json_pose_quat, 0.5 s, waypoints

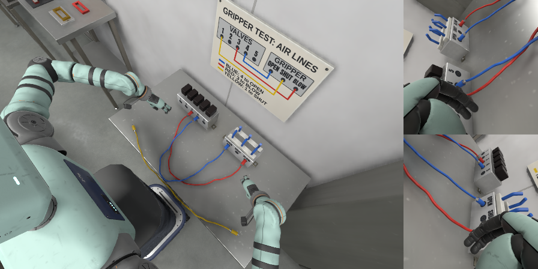R 441 -294 100, 17 -9 -98, 46 89 0, 35, tips 12 16 104, 17 63 105, 3 63 105. L 434 225 100, 17 9 -98, -49 87 0, 35, tips 13 -16 105, 18 -63 106, 3 -63 105. Base. Camera 199 -226 882, 33 27 -91, 71 -71 5
{"right": {"position": [0.441, -0.294, 0.100], "rotation": [0.093, 0.233, 0.968, -0.022], "gripper": 0.035, "thumb": [0.012, 0.016, 0.104], "index": [0.017, 0.063, 0.105], "middle": [0.003, 0.063, 0.105]}, "left": {"position": [0.434, 0.225, 0.100], "rotation": [0.092, -0.253, 0.963, 0.023], "gripper": 0.035, "thumb": [0.013, -0.016, 0.105], "index": [0.018, -0.063, 0.106], "middle": [0.003, -0.063, 0.105]}, "base": [0.000, 0.000, 0.000]}

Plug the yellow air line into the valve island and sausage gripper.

{"right": {"position": [0.320, -0.360, 0.064], "rotation": [0.070, 0.509, 0.857, -0.042], "thumb": [0.013, 0.016, 0.104]}, "left": {"position": [0.312, 0.278, 0.065], "rotation": [0.070, -0.505, 0.859, 0.041], "thumb": [0.013, -0.015, 0.105]}}
